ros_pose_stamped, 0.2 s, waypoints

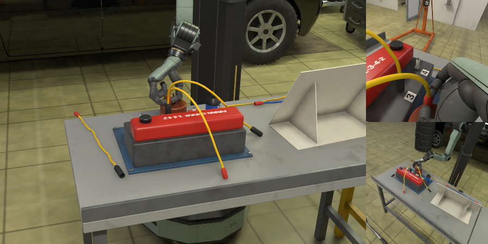R 457 361 120, 10 42 -90, 94 -33 -5, 3, tips 24 39 128, 25 68 129, 8 54 76, -13 52 68. Base. Camera 1418 1545 843, -58 -67 -46, -76 65 2
pose: {position: {x: 0.4571, y: 0.3610, z: 0.1198}, orientation: {x: -0.800, y: -0.557, z: -0.165, w: 0.148}}
gripper: {position: 0.0030}
thumb: {thumb_x: 0.0238, thumb_y: 0.0391, thumb_z: 0.1282}
index: {index_x: 0.0253, index_y: 0.0680, index_z: 0.1295}
middle: {middle_x: 0.0079, middle_y: 0.0543, middle_z: 0.0765}
ring: {ring_x: -0.0134, ring_y: 0.0520, ring_z: 0.0680}
base: {forward: 0.0000, left: 0.0000, turn_left: 0.000}

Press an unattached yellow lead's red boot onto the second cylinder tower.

pose: {position: {x: 0.4570, y: 0.3609, z: 0.1087}, orientation: {x: -0.801, y: -0.557, z: -0.160, w: 0.149}}
gripper: {position: 0.0000}
thumb: {thumb_x: 0.0243, thumb_y: 0.0560, thumb_z: 0.1205}
index: {index_x: 0.0275, index_y: 0.0533, index_z: 0.1218}
middle: {middle_x: 0.0079, middle_y: 0.0543, middle_z: 0.0764}
ring: {ring_x: -0.0133, ring_y: 0.0521, ring_z: 0.0679}
base: {forward: -0.0001, left: 0.0000, turn_left: -0.001}
